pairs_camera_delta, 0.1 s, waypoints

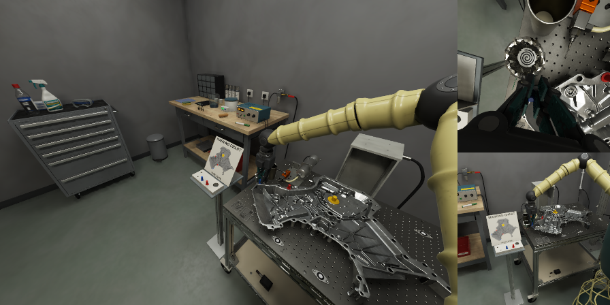R 179 136 813, 0 86 52, 69 37 -62, 10. Base. Camera 616, 0 -85 -52

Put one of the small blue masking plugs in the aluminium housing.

position x=+0 y=+1 z=+1 rotation rx=+0.1 ry=+0.2 rz=+0.0 grip=+21 | base forward=+0 left=+0 turn_left=+0.0
